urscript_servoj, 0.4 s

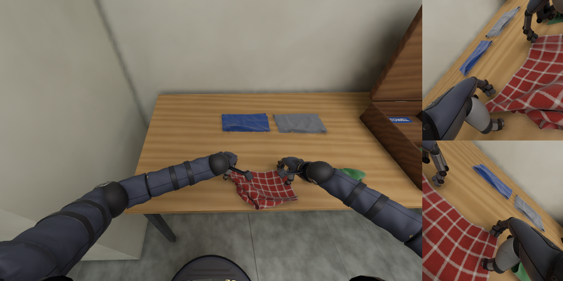R joints 14 57 -42 106 27 -51 45, 484 -308 25, -2 0 -100, 100 4 -2, 57, tips 15 11 125, 24 83 125, 6 83 126, -10 40 66, -22 39 59. L joints 43 10 -76 85 16 -64 52, 507 -77 22, 0 0 -100, -91 42 0, 59, tips 15 -10 124, 24 -84 126, 7 -85 125, -10 -40 66, -22 -39 59. Torso joints 774. Base. Head 0 50. Camera 127 0 681, 64 0 -77, 0 -100 0
servoj([0.2515, 0.9921, -0.7253, 1.8570, 0.4693, -0.8924, 0.7879]) # right
rq_move(103) # right
set_thumb([0.015, 0.011, 0.125]) # right
set_index([0.024, 0.083, 0.125]) # right
set_middle([0.006, 0.083, 0.126]) # right
set_ring([-0.010, 0.040, 0.066]) # right
set_little([-0.022, 0.039, 0.059]) # right
servoj([0.7495, 0.1825, -1.3243, 1.4922, 0.2734, -1.1088, 0.9028]) # left
rq_move(97) # left
set_thumb([0.015, -0.010, 0.124]) # left
set_index([0.024, -0.084, 0.126]) # left
set_middle([0.007, -0.085, 0.125]) # left
set_ring([-0.010, -0.040, 0.066]) # left
set_little([-0.022, -0.039, 0.059]) # left
set_torso([0.774])
set_base([0.000, 0.000, 0.0000])
set_head([0.0004, 0.8724])

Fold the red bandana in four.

servoj([0.2442, 0.9687, -0.7334, 1.8186, 0.4508, -0.8659, 0.7819]) # right
rq_move(102) # right
set_thumb([0.015, 0.010, 0.125]) # right
set_middle([0.006, 0.083, 0.125]) # right
set_little([-0.021, 0.039, 0.059]) # right
servoj([0.7368, 0.1719, -1.3288, 1.4542, 0.2599, -1.0775, 0.9021]) # left
set_thumb([0.015, -0.010, 0.125]) # left
set_little([-0.021, -0.039, 0.059]) # left
set_base([0.000, 0.000, -0.0001])
set_head([0.0004, 0.8752])
